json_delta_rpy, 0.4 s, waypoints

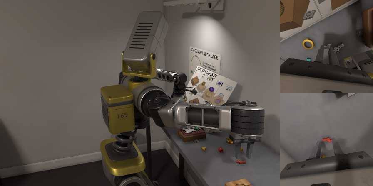R 383 -285 43, 0 0 -100, -97 26 0, 36. L 337 181 55, 0 0 -100, -68 -73 0, 17. Base. Camera -283 -956 636, 30 89 -33, 94 -33 -4

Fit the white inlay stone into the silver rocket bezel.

{"right": {"position": {"x": 0.0, "y": 0.0, "z": -0.1}}, "left": {"position": {"x": -1.5, "y": -6.3, "z": 9.1}, "rotation": {"roll": 0.0, "pitch": 0.0, "yaw": 2.0}, "grip": 0.08}}
